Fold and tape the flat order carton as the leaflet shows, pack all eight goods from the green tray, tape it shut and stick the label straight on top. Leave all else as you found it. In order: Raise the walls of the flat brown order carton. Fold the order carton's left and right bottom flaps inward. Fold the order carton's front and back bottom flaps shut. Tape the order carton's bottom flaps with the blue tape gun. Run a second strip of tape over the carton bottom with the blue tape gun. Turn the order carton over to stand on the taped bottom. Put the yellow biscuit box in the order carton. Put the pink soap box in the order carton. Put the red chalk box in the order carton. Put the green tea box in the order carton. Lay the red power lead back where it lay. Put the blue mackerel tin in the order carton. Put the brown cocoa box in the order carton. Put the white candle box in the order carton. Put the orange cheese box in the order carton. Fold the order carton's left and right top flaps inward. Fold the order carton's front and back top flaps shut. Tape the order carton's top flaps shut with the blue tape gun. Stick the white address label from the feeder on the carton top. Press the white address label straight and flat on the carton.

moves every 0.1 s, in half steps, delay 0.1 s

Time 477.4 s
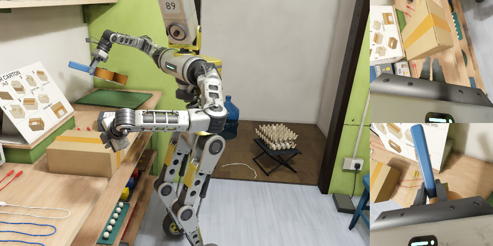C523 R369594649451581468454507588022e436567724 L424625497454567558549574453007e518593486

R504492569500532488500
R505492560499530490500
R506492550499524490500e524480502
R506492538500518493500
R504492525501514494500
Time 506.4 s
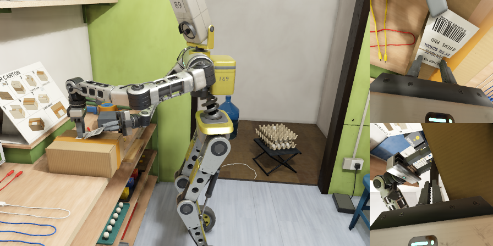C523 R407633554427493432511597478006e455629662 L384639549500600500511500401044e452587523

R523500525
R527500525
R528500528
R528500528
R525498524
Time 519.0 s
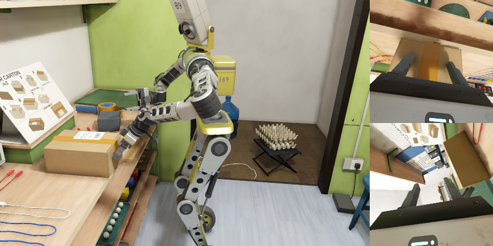C523 R423618599427493433511597478060e460623708 L425652532439579507488500401084e511582488

L477500503
L479498504
L482498503
L485500503
hold
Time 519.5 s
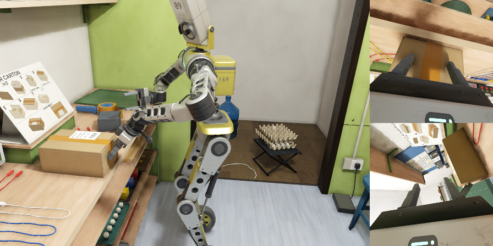C523 R423618599427493433511597478060e460623708 L420652533439579507488500401084e508584489

hold
hold
L512490500
L527480497
L541470493
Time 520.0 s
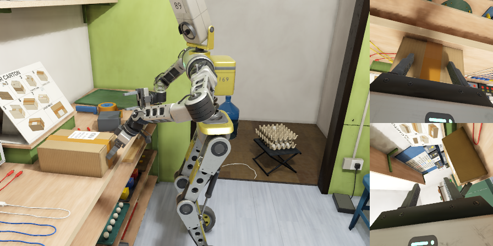C523 R423618599427493433511597478060e460623708 L420651533439579507487499401084e508584488

L544462491
L542454478499496497500
L537452464501490494500
L531450446501484491500
L525450432502480489500
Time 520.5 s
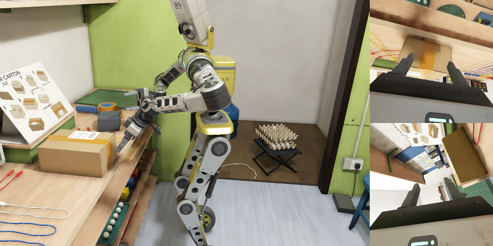C523 R423618599427493432511597478060e460623708 L431640528440580505491500400084e521573488

L517452415501474487500e539480509
L508452406502470485500
L500458403503468483500
L496466407501470482500
L491474423501476487500
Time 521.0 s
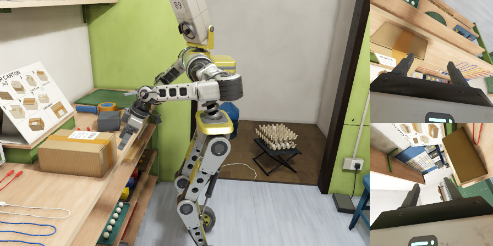C523 R423618599427493432511597478060e460623708 L435627505451587493516501401084e530568490

L489482443501480491500
L493490468
L498496492499496497500
L500498500
hold
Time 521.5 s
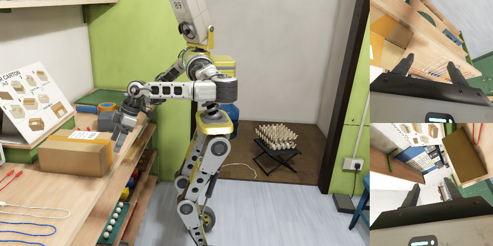C523 R423618599427493433511597478060e460623708 L433623492460591487530500405084e526570489

hold
hold
hold
hold
hold
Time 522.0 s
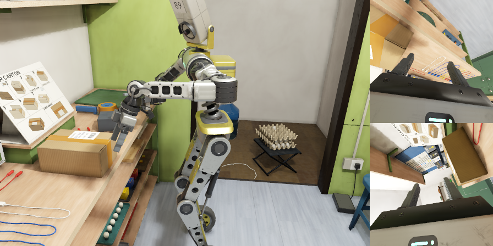C523 R423618599427493433511597478060e460623708 L433623492460591487531500405084e526570489

hold
hold
hold
hold
hold
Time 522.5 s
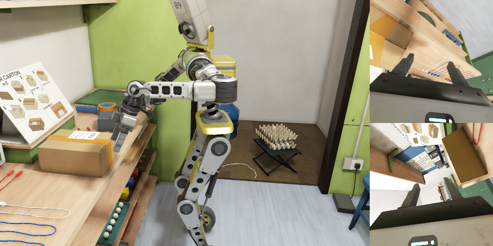C523 R423618599427493433511597478060e460623708 L433623492460591487531500405084e526570489

done
